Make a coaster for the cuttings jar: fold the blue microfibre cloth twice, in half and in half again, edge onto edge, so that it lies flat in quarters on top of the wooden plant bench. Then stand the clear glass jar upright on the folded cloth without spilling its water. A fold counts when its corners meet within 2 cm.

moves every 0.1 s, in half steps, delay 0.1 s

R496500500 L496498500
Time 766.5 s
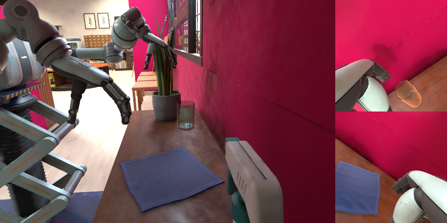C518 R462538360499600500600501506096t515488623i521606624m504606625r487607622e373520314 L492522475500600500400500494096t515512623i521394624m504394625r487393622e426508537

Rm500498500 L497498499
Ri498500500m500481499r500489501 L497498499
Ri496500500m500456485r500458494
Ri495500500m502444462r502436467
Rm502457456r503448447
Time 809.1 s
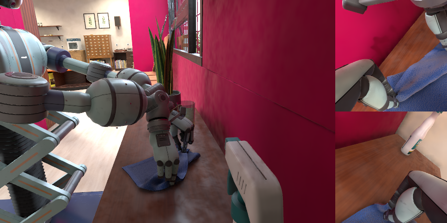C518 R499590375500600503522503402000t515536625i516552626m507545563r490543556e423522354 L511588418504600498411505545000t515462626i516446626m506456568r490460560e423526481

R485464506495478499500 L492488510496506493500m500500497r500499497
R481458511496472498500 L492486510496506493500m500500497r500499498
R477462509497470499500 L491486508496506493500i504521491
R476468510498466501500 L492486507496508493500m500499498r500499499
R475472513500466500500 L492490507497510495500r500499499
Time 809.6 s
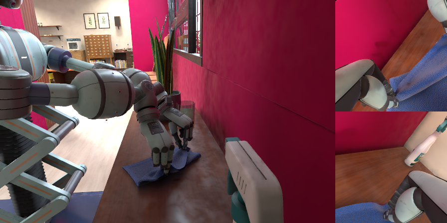C518 R494582377500600500544500410000t515536625i516552626m507545563r490543556e420518347 L512586419510599494414511550000t516462626i516446626m506456564r490458557e425528489

R472472512500464500500 L493494509495510496500m500499499
R470476513500464500500 L495496508495508496500i504522491
R471480515500464500500 L495494508497508495500
R470482516500464500500 L495494508497510495500
R466486518500466500500 L496496509495510496500
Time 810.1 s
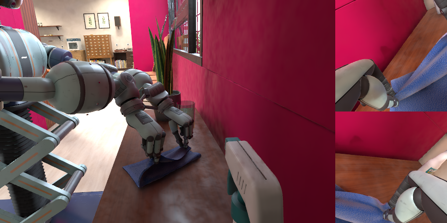C518 R487576381500600500572499430000t516536625i516552626m507545563r490543556e413514337 L512585420514599490419517557000t516461625i516445626m506455563r490457556e425529494

R465494523501466502500 L493498509495510496500
R463498524501464502500 L493496509496510493500
R463502524500466500500 L496496509497508495500e499498494
R464504521500470500500 L496496509497508495500
R472502516500476500500 L497494511497510495500
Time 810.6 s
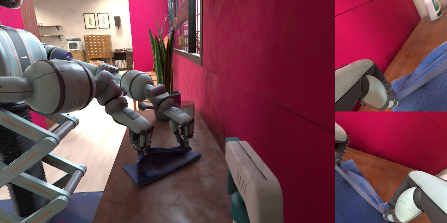C518 R478575388501600500592499460000t517536625i516552626m507545563r490543556e405512330 L513585421517597484426523564000t516461625i516445627m506455563r490457556e426530499

R480502510501484502500 L495498512497508495500
R488502503501492502500 L497496511498504497500
hold
R493500497
hold
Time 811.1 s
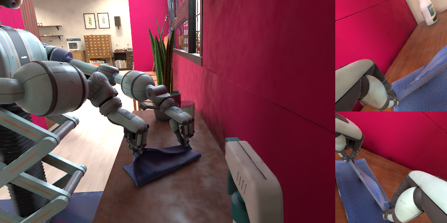C518 R475575390501600501595500468000t517536625i516553626m507545563r490543556e404513328 L514585421518597482430526567000t517461626i516445626m506455563r490457556e426531500

hold
R492496502498498501500 L497490507502500499500
R491492508498494501500 L498482504502502499500
R488494512498492501500 L499478503502504499500
R488498512501492502500 L498480501502504499500
R487508513501492502500 L497486502500504500500e498486473
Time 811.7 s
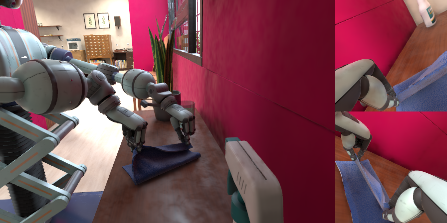C518 R474574392501600500596499472000t517536625i516553626m507545563r490543556e404512329 L514582421518597481432526569000t517461626i516445626m506455563r490457556e426530499

R484516512500492500500 L494492506500504500500
R485522514498490501500 L493496511501504497500
R485526514498490501500 L489504513
R485530514501492502500 L489508513500502500500
R485532514501492502500 L488510512500504500500
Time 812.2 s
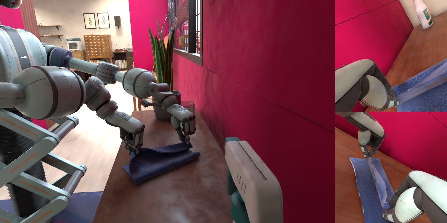C518 R471580397501600500598500482000t518536625i516553626m507545563r490543556e404515329 L514583421517597480435526571000t517461626i516445626m506455563r490457556e426529499

R486532511500492500500 L490510511502504499500
R489528509498492501500 L490508511502504499500
R491518505 L491502508
hold
hold
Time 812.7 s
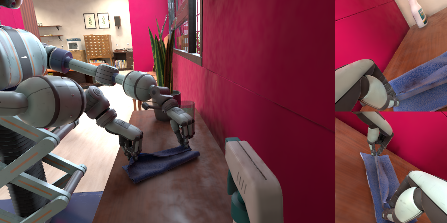C518 R469585399501600500599499488000t518536625i516553626m507545563r490543556e404517330 L513586422516597480437525574000t517461626i516445626m506455563r490457556e426531498

hold
R500488493501504502500 L496486505497496495500
R506470487501508502500 L497478502494494494500
R511458479500510500500 L498472501493492492500e501494502
R515454475498510501500 L499470498491490489500
R518454471499510503500 L501472497491490489500
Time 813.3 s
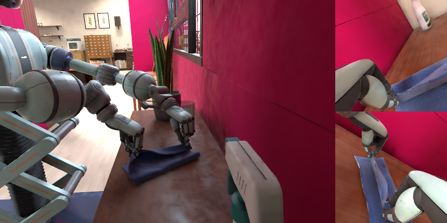C518 R472579396501600501598499483000t518536625i516553626m507545563r490543556e404514329 L515582421521595477436531570000t517461626i516445626m506455563r490457556e426530502

R519458470501510502500 L500478496490490492500
R520464467500512500500 L500482496490490492500
R520476467498510501500 L500488493493490492500
R518492471 L499494491496492493500
R512508477 L498502492497494495500
